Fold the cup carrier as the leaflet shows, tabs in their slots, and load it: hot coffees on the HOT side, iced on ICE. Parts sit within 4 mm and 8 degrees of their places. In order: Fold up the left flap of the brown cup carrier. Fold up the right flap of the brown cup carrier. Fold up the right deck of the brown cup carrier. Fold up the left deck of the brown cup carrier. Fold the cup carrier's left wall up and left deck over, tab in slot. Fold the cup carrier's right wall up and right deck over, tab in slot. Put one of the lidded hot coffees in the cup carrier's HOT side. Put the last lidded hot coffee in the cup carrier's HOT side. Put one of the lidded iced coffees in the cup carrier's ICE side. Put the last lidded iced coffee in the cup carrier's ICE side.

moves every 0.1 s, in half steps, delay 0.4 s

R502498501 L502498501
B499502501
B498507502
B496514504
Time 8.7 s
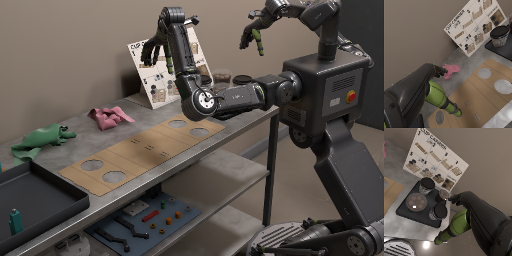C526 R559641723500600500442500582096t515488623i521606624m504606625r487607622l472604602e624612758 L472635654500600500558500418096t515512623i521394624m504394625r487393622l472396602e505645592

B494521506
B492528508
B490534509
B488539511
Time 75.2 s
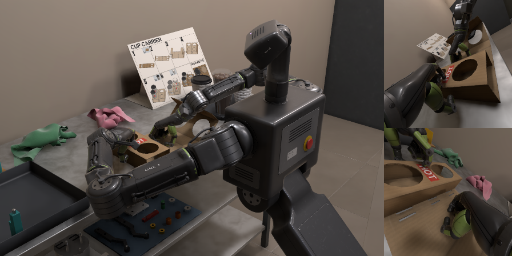C526 R470712647483597483404488526007t518530604i518560608m507543574r490540566l478539560e567653687 L445700616511590542476543413029t516484607i516422608m506457574r490460566l479461560e447670503

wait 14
Li500500501
hold
hold
Rt499494502
hold
Rt499494503
hold
L503500502
Li499500500
hold
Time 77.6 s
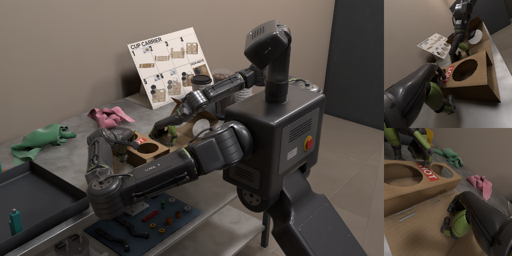C526 R470712647484597483404488526007t518530604i518560608m507543574r490540566l478539560e567653687 L444700616511590542476543413029t516484607i516422608m506457574r490460566l479461560e447670503

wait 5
L503500502
hold
hold
hold
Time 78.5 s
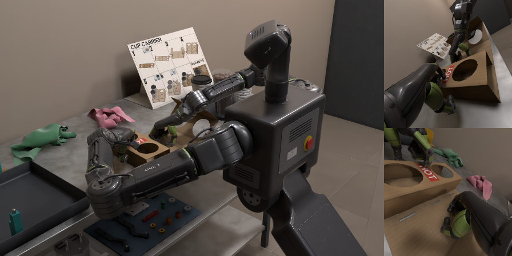C526 R470712647483597483404488526007t518530604i518560608m507543574r490540566l478539560e567653687 L445700616511590542476543413029t516484607i516422607m506457574r490460566l479461560e447670503

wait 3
L503502502
L503504502
L503506502
L503508502
L503512502
L503512502
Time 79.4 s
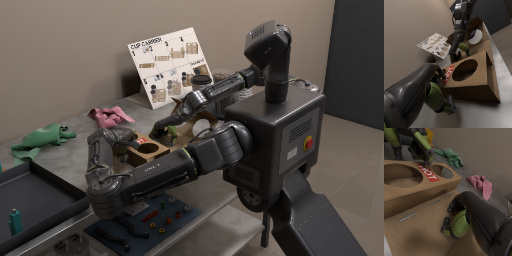C526 R470712647484597483404488526007t518530604i518560608m507543574r490540566l478539560e567653687 L445700617511590542476543413029t516484607i516422607m506457574r490460566l479461560e447670503

L503512502
Li499500502
Rt500494503 L503506502
L502498501i499500503
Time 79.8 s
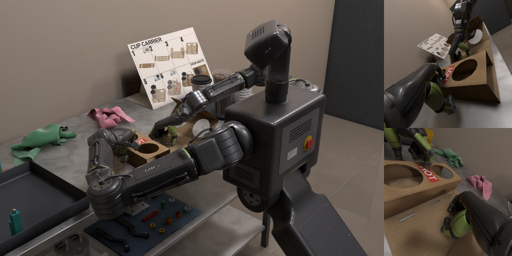C526 R470711647483597483404488526007t518530604i518560608m507543574r490540566l478539560e567653687 L445701617511590543476544413030t516484607i516422606m506457574r490460566l479461560e447670503

L502492501
L502486501i499500502
hold
Li500501499
hold
